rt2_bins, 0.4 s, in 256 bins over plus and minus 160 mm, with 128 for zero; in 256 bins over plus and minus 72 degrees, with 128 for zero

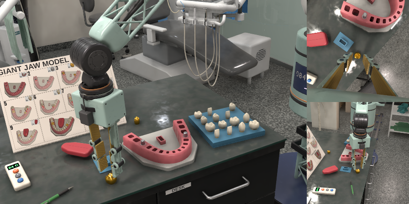R 1031 144 62, -2 0 -100, -49 87 1, 45. Base. Camera 1235 996 689, -35 -83 -45, -91 42 -6

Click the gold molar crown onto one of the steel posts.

0 129 128 122 128 128 128 190 128 128 128
